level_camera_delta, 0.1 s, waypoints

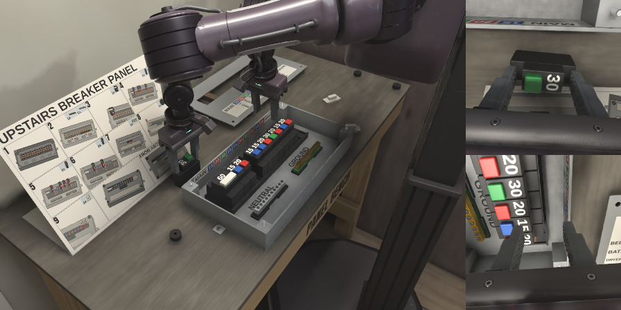R 81 627 910, 9 99 12, -81 0 59, 44. L -128 689 781, 0 100 0, -64 0 -77, 60. Base. Camera 1572, -1 65 76, 100 1 0

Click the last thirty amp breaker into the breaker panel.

R486510618495500504491 L500502500500501501460 B500500500
